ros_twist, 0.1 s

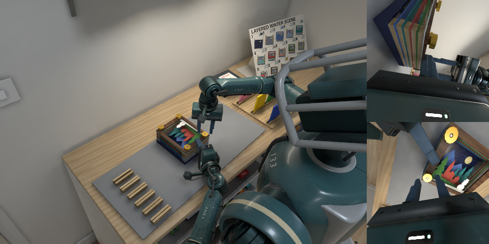R 453 -124 920, 0 0 -100, 79 61 0, 36. L 444 -74 894, 85 -52 -5, 4 -3 100, 0. Base. Camera 10 515 1694, 48 -55 -69, -73 -68 3

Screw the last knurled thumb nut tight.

right_twist: {linear: {x: -0.001, y: 0.000, z: 0.086}, angular: {x: 0.04, y: 0.01, z: 0.00}}
right_gripper: {position: 0.045}
left_twist: {linear: {x: 0.000, y: 0.000, z: 0.000}, angular: {x: 0.00, y: 0.00, z: 0.00}}
left_gripper: {position: 0.001}
cmd_vel: {linear: {x: 0.000, y: 0.000}, angular: {z: 0.00}}
